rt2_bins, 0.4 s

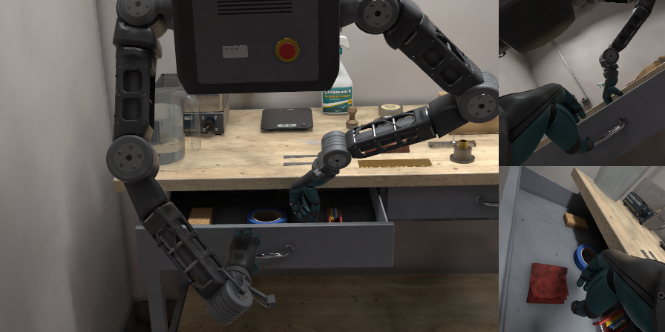R 195 -100 825, -1 -8 -100, 65 76 -7, 27, tips 15 26 125, 21 67 125, 4 67 125, -13 68 122. L -47 26 842, 85 -10 -51, -51 5 -86, 37, tips 15 -21 125, 21 -73 125, 4 -72 125, -13 -73 121. Base. Camera -1494 -72 1622, 93 6 -36, 5 -100 -4

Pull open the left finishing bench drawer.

0 131 136 102 133 122 110 184 128 128 128 128 128 128 128 128 128 128 128 128 128 128 128 128 128 128 157 128 128 128 128 128 128 128 128 128 128 128 128 128 128 128
